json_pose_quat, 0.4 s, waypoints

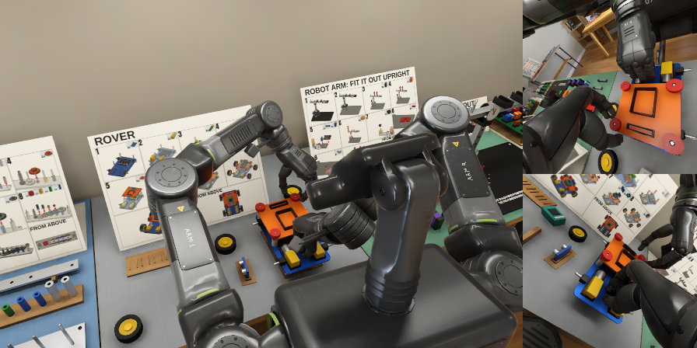R 330 -11 64, 1 1 -100, 99 15 1, 0, tips 14 38 124, 16 58 125, 6 44 74, -9 40 67, -21 39 60. L 476 -52 109, -2 -1 -100, 69 72 -2, 37, tips 15 -10 125, 21 -63 126, 4 -62 125, -11 -43 56, -22 -42 51. Base. Camera -156 249 758, 73 -23 -64, -30 -95 0
{"right": {"position": [0.330, -0.011, 0.064], "rotation": [0.001, 0.651, 0.759, 0.007], "gripper": 0.000, "thumb": [0.014, 0.038, 0.124], "index": [0.016, 0.058, 0.125], "middle": [0.006, 0.044, 0.074], "ring": [-0.009, 0.040, 0.067], "little": [-0.021, 0.039, 0.060]}, "left": {"position": [0.476, -0.052, 0.109], "rotation": [0.008, -0.375, -0.927, 0.009], "gripper": 0.037, "thumb": [0.015, -0.010, 0.125], "index": [0.021, -0.063, 0.126], "middle": [0.004, -0.062, 0.125], "ring": [-0.011, -0.043, 0.056], "little": [-0.022, -0.042, 0.051]}, "base": [0.000, 0.000, 0.000]}

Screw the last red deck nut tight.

{"right": {"position": [0.329, -0.013, 0.055], "rotation": [-0.001, 0.651, 0.759, 0.000], "gripper": 0.001, "thumb": [0.015, 0.035, 0.125], "index": [0.015, 0.060, 0.126]}, "left": {"position": [0.478, -0.052, 0.101], "rotation": [0.005, -0.347, -0.938, 0.008], "thumb": [0.015, -0.010, 0.124], "index": [0.021, -0.062, 0.126], "ring": [-0.010, -0.042, 0.056]}}
